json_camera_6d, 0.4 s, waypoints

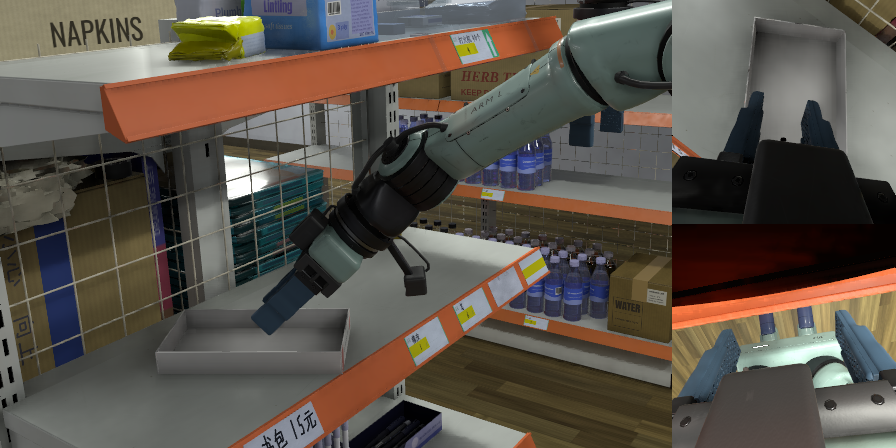R 333 -121 1019, 5 96 29, 61 -26 75, 94. L -68 93 868, -68 66 32, 16 -29 94, 39. Camera 395, -5 -96 -29
{"right": {"position": [0.333, -0.121, 1.019], "rotation": [-0.788, -0.144, 0.599, 0.614, -0.256, 0.746], "gripper": 0.094}, "left": {"position": [-0.068, 0.093, 0.868], "rotation": [-0.717, -0.691, -0.091, 0.162, -0.293, 0.942], "gripper": 0.039}}

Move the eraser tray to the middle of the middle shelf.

{"right": {"position": [0.333, -0.121, 1.019], "rotation": [-0.788, -0.144, 0.599, 0.614, -0.257, 0.746], "gripper": 0.094}, "left": {"position": [-0.083, 0.104, 0.835], "rotation": [-0.723, -0.673, -0.156, 0.071, -0.297, 0.952], "gripper": 0.039}}
